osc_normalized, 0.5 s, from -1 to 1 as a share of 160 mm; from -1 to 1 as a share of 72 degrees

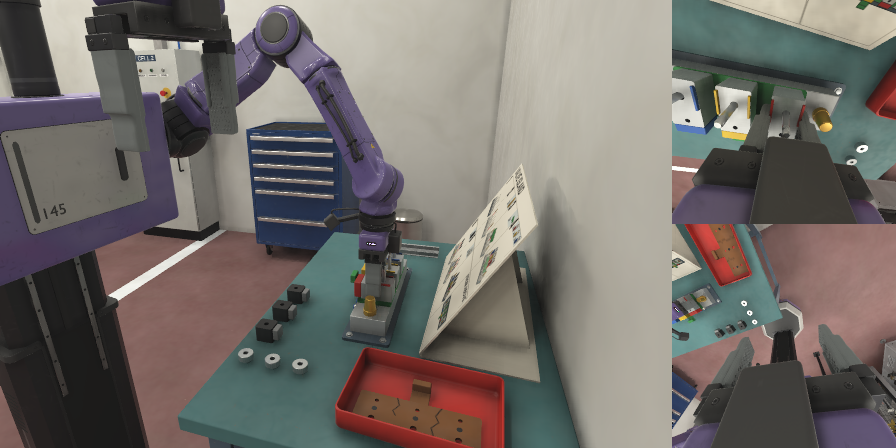R 478 -105 424, 0 0 -100, 0 -100 0, 94. L 503 298 71, 0 0 -100, 18 -98 0, 38. Base. Camera 773 -366 468, -44 82 -35, 88 47 -2

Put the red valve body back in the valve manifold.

[0.000, 0.000, 0.000, 0.000, 0.000, 0.000, -1.00, -0.004, 0.004, -0.015, 0.000, 0.000, 0.000, 0.32, 0.000, 0.000, 0.000]
